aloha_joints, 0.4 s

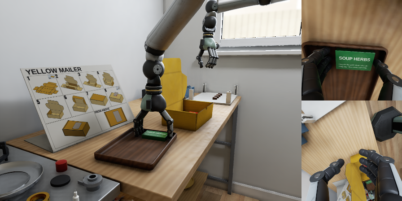R joints 96 36 -107 77 -73 14 -32, 618 -236 1095, 0 14 -99, -96 27 4, 36, tips 0 -27 145, 23 26 146, 0 26 147, -23 26 146. L joints 75 30 -116 58 -55 5 136, 595 310 865, -1 1 -100, -97 -23 1, 102, tips 0 62 145, 23 -59 147, 0 -58 147, -23 -59 147. Torso joints 916. Base. Camera 173 924 1138, 57 -80 -20, -82 -58 -1
[1.310, 0.524, -2.023, 1.009, -0.963, 0.093, 2.375, 0.81, 0.000, 0.062, 0.145, 0.023, -0.059, 0.147, 0.000, -0.058, 0.147, -0.023, -0.059, 0.147, 1.682, 0.636, -1.859, 1.347, -1.275, 0.245, -0.565, 0.28, 0.000, -0.027, 0.145, 0.023, 0.026, 0.146, 0.000, 0.026, 0.147, -0.023, 0.026, 0.146, 0.916, 0.000, 0.000, 0.000]

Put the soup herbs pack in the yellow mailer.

[1.309, 0.524, -2.023, 1.009, -0.963, 0.092, 2.375, 0.73, 0.000, 0.054, 0.146, 0.023, -0.052, 0.147, 0.000, -0.053, 0.147, -0.023, -0.053, 0.147, 1.682, 0.636, -1.859, 1.346, -1.275, 0.245, -0.566, 0.28, 0.000, -0.028, 0.145, 0.023, 0.026, 0.147, 0.000, 0.026, 0.147, -0.023, 0.026, 0.146, 0.916, 0.000, 0.000, 0.000]
